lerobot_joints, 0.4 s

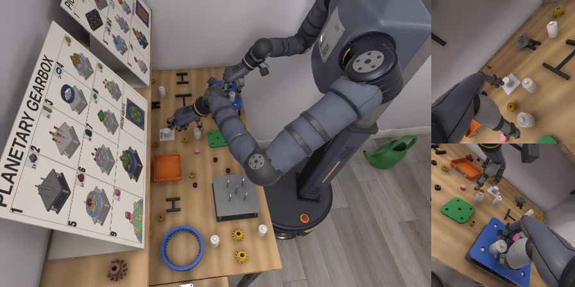R joints 3 22 -40 129 2 -82 34, 387 -66 900, -1 6 -100, 97 26 1, 20, tips 14 28 124, 24 63 126, 6 62 125, -10 43 56, -22 42 51. L joints 51 34 -79 99 21 -70 73, 549 109 875, 0 0 -100, -100 0 0, 96, tips 15 10 124, 23 -101 125, 6 -104 125, -10 -40 68, -22 -39 61. Torso joints 789. Base. Camera 399 740 1710, 3 -56 -83, -99 -10 3
{"right_j1.pos": 3.0, "right_j2.pos": 22.2, "right_j3.pos": -39.9, "right_j4.pos": 128.6, "right_j5.pos": 2.4, "right_j6.pos": -81.7, "right_j7.pos": 33.7, "right_grip.pos": 20, "right_thumb_x.pos": 14.2, "right_thumb_y.pos": 27.8, "right_thumb_z.pos": 124.3, "right_index_x.pos": 24.3, "right_index_y.pos": 62.8, "right_index_z.pos": 125.7, "right_middle_x.pos": 6.2, "right_middle_y.pos": 62.0, "right_middle_z.pos": 125.0, "right_ring_x.pos": -10.0, "right_ring_y.pos": 43.4, "right_ring_z.pos": 55.6, "right_little_x.pos": -21.8, "right_little_y.pos": 42.0, "right_little_z.pos": 51.1, "left_j1.pos": 51.2, "left_j2.pos": 33.9, "left_j3.pos": -78.9, "left_j4.pos": 99.3, "left_j5.pos": 21.3, "left_j6.pos": -69.6, "left_j7.pos": 72.6, "left_grip.pos": 100, "left_thumb_x.pos": 15.5, "left_thumb_y.pos": 9.7, "left_thumb_z.pos": 123.8, "left_index_x.pos": 23.2, "left_index_y.pos": -101.0, "left_index_z.pos": 125.1, "left_middle_x.pos": 6.3, "left_middle_y.pos": -103.7, "left_middle_z.pos": 125.2, "left_ring_x.pos": -10.1, "left_ring_y.pos": -39.9, "left_ring_z.pos": 68.4, "left_little_x.pos": -21.6, "left_little_y.pos": -38.8, "left_little_z.pos": 61.2, "t1.pos": 788.9, "forward.pos": 0.0, "left.pos": 0.0, "turn_left.pos": 0.0}

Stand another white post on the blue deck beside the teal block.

{"right_j1.pos": 3.0, "right_j2.pos": 22.2, "right_j3.pos": -39.8, "right_j4.pos": 128.7, "right_j5.pos": 2.5, "right_j6.pos": -81.9, "right_j7.pos": 33.7, "right_grip.pos": 29, "right_thumb_x.pos": 14.0, "right_thumb_y.pos": 23.0, "right_thumb_z.pos": 124.4, "right_index_x.pos": 24.1, "right_index_y.pos": 67.7, "right_index_z.pos": 125.9, "right_middle_x.pos": 6.1, "right_middle_y.pos": 66.4, "right_middle_z.pos": 125.1, "right_ring_x.pos": -10.1, "right_ring_y.pos": 42.8, "right_ring_z.pos": 55.7, "right_little_x.pos": -21.4, "right_little_y.pos": 42.0, "right_little_z.pos": 51.1, "left_j1.pos": 53.5, "left_j2.pos": 24.5, "left_j3.pos": -77.9, "left_j4.pos": 91.5, "left_j5.pos": 22.0, "left_j6.pos": -72.0, "left_j7.pos": 71.3, "left_grip.pos": 59, "left_thumb_x.pos": 14.5, "left_thumb_y.pos": -11.9, "left_thumb_z.pos": 124.4, "left_index_x.pos": 23.8, "left_index_y.pos": -78.3, "left_index_z.pos": 125.3, "left_middle_x.pos": 6.3, "left_middle_y.pos": -82.8, "left_middle_z.pos": 125.2, "left_ring_x.pos": -10.0, "left_ring_y.pos": -39.7, "left_ring_z.pos": 66.1, "left_little_x.pos": -21.4, "left_little_y.pos": -38.8, "left_little_z.pos": 59.4, "t1.pos": 788.8, "forward.pos": 0.1, "left.pos": 0.0, "turn_left.pos": 0.0}
